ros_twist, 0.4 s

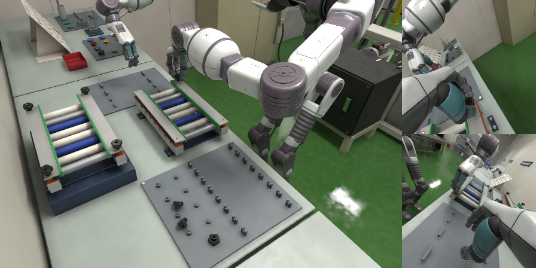R 671 -430 126, 0 0 -100, 0 100 0, 52, tips 21 22 153, 34 94 155, 9 94 154. L 534 -212 110, 0 1 -100, -2 100 1, 21, tips 25 -37 153, 33 -79 154, 8 -78 154. Base. Camera 1034 774 723, -40 -64 -66, -85 53 0

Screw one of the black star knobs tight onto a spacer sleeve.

right_twist: {linear: {x: 0.000, y: 0.000, z: 0.000}, angular: {x: 0.00, y: 0.00, z: 0.00}}
right_gripper: {position: 0.052}
right_thumb: {thumb_x: 0.000, thumb_y: 0.000, thumb_z: 0.000}
right_index: {index_x: 0.000, index_y: 0.000, index_z: 0.000}
right_middle: {middle_x: 0.000, middle_y: 0.000, middle_z: 0.000}
left_twist: {linear: {x: 0.000, y: 0.000, z: 0.002}, angular: {x: 0.00, y: 0.02, z: -1.05}}
left_gripper: {position: 0.006}
left_thumb: {thumb_x: -0.004, thumb_y: -0.002, thumb_z: 0.000}
left_index: {index_x: 0.000, index_y: 0.003, index_z: 0.000}
left_middle: {middle_x: 0.000, middle_y: -0.002, middle_z: 0.000}
cmd_vel: {linear: {x: 0.000, y: 0.000}, angular: {z: 0.000}}
